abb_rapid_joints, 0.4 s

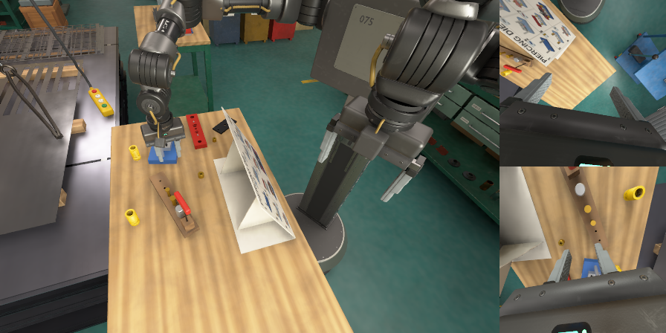R joints 94 36 -115 78 -69 8 -115, 588 -357 1052, 0 0 -100, 92 -40 0, 45. L joints 122 17 -102 97 -85 30 168, 511 132 1317, 0 0 -100, 0 100 0, 110. Torso joints 920. Base. Camera 845 163 1635, -52 -40 -76, -67 74 6
T_ROB_R: MoveAbsJ [94.4,36.5,-115.0,77.7,-68.7,8.1,-114.7], vmax, fine, tool0;
T_ROB_R: g_MoveTo 44.8;
T_ROB_L: MoveAbsJ [122.0,17.1,-101.7,96.7,-84.8,30.2,167.9], vmax, fine, tool0;
T_ROB_L: g_MoveTo 110.0;
Set_torso [919.5];
Set_base [0.0,0.0,0.0];

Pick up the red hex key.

T_ROB_R: MoveAbsJ [93.5,25.0,-114.9,67.9,-69.0,11.6,-118.0], vmax, fine, tool0;
